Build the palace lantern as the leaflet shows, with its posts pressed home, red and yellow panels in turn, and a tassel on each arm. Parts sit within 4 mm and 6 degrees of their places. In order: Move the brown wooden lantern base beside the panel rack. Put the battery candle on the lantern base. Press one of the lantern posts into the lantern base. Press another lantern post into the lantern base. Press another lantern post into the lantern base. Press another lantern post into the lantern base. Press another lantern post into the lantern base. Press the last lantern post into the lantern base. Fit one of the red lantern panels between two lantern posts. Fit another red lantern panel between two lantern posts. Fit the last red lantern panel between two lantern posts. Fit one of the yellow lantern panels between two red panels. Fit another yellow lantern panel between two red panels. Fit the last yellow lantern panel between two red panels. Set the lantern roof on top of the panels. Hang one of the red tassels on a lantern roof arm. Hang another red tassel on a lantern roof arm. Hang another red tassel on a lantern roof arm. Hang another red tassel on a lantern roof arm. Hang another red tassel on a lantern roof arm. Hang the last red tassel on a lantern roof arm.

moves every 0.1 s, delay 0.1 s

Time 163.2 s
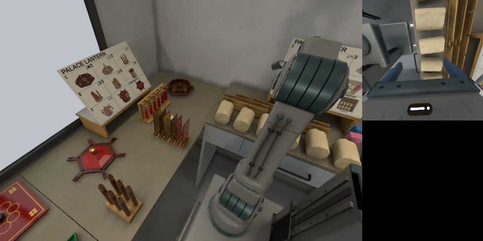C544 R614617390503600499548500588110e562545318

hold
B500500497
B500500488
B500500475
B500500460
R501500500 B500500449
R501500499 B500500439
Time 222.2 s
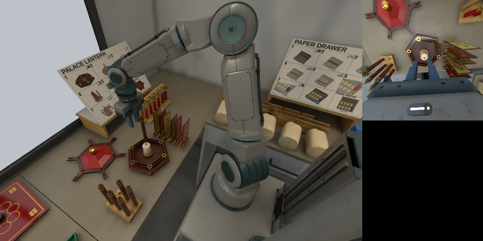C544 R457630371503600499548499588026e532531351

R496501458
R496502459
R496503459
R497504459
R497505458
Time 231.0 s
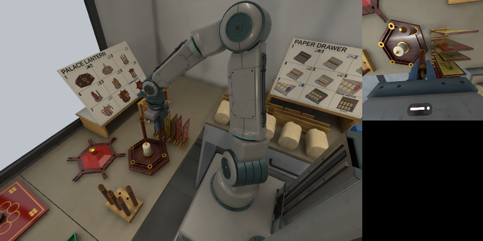C544 R481649385504600499548499588017e540532357

hold
R499504502
R499505502
R499507502
R499509502
R499510502
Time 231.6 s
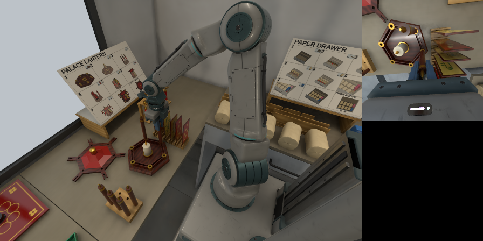C544 R481649385503600499548499588017e540532357

hold
R499510502
hold
hold
R499506501499500500514
R500502500499500500509
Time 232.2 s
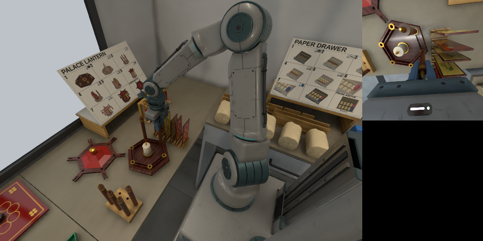C544 R481649385502600499548499588022e540532357

R500498500
R501492499
R500485500
R500476500
R501466499
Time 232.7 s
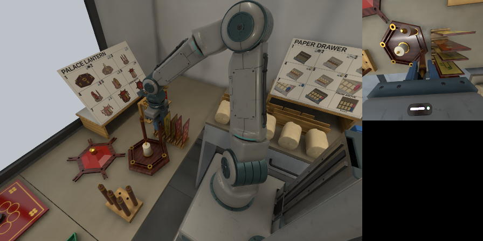C544 R480646385502600498548500588026e541532355

R500463498
R499470498
R496481494
R491490484
R484493472
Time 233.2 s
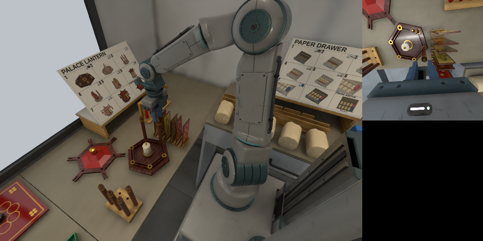C544 R480632383502600499548500588026e544527345

R478496459
R473498451
R471499448
R471498449e488502501
R474499453500500500500
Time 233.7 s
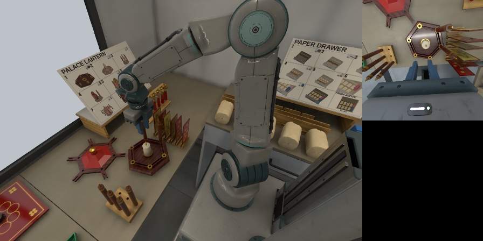C544 R467630361503600499548500588026e540527339

R477501457
R478502459
R478503460
R479504460
R478505460
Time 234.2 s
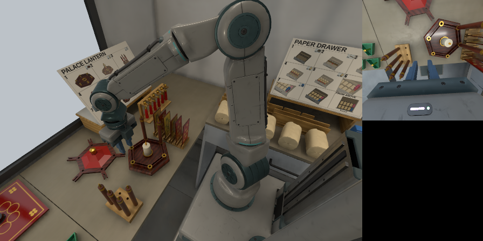C544 R455631340503600499548499588026e532528341

R477506459
R477507459e471511505
R478507459
R478507461
R482506468
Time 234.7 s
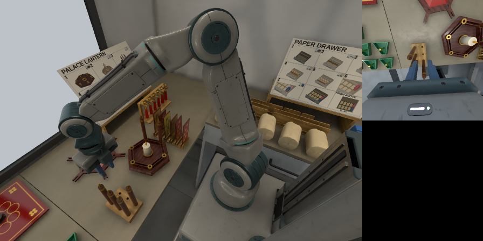C544 R443634319503600499548500588026e518533343

R487505478
R494502490
R497501497
hold
R500500500
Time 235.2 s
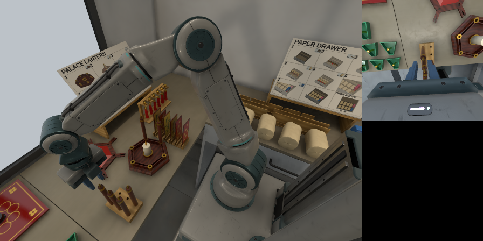C544 R438636311503600499548500588026e510537342

hold
R500503500
R500510501
R500518501
R500525501
R501529501
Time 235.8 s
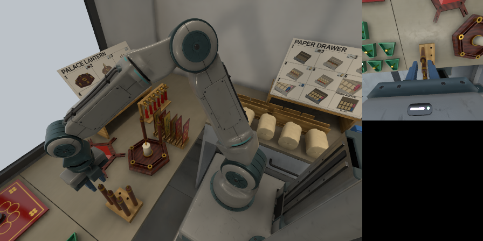C544 R438641312503600499548500588026e508538342

R501530501
R501526501e487510506
R501519501
R501512501
hold
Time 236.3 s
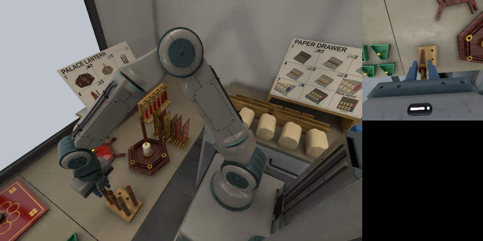C544 R439653312503600499548500588026e502542344

R500501500
hold
R500500500500500500493
R500500500
hold
hold
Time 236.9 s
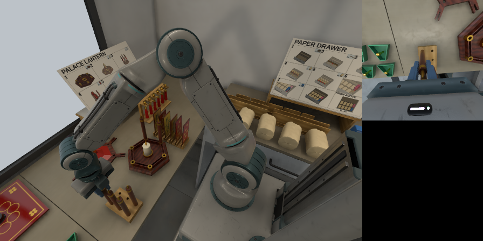C544 R439654312503600499548500588019e501543344

R500500500500500500481
hold
hold
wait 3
R500496501
R500492501
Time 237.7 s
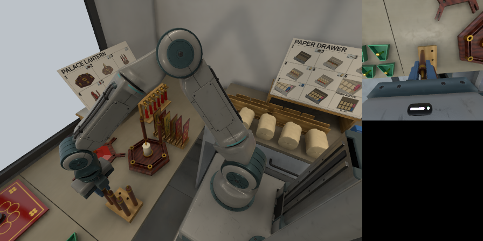C544 R439654312503600499548500588017e501543344

R500486501
R500481501
R500475506
R501472513
R501476525
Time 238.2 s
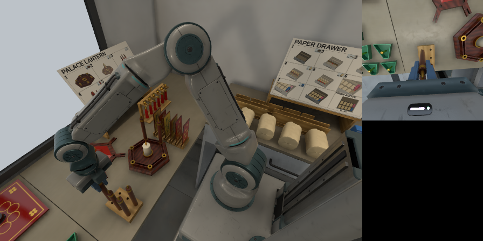C544 R439645314503600499548500588017e505540344

R501483535
R500492543
R500496546e510502518
R499499547
R499500547
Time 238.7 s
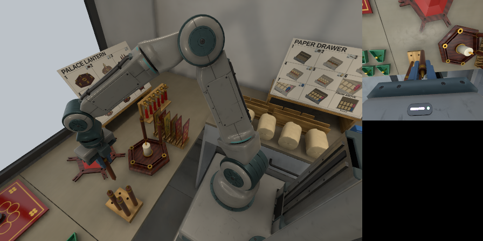C544 R439639333503600499548500588017e513537349

R500500546
R503500544
R505500541
R506501538
R506502535e507504515
